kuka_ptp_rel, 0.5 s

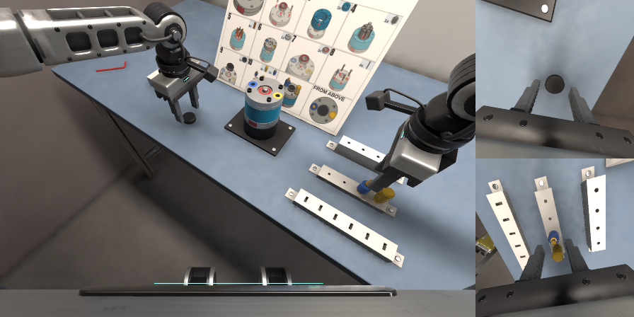R joints 72 77 -81 136 -99 87 5, 300 -271 81, 0 0 -100, 81 -58 0, 38. L joints 85 26 -99 76 -92 78 -73, 519 133 37, 0 0 -100, -84 55 0, 52. Torso joints 380. Base. Head 0 57. Camera 110 0 439, 54 0 -84, 0 -100 0

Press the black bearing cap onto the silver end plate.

R: PTP_REL {A1 -0.03, A2 0.11, A3 0.01, A4 0.07, A5 0.03, A6 -0.24, A7 -0.08}
L: PTP_REL {A1 -0.48, A2 -0.01, A3 -0.19, A4 -0.25, A5 -0.29, A6 -0.50, A7 -0.41}
L: GRIP(49.1)
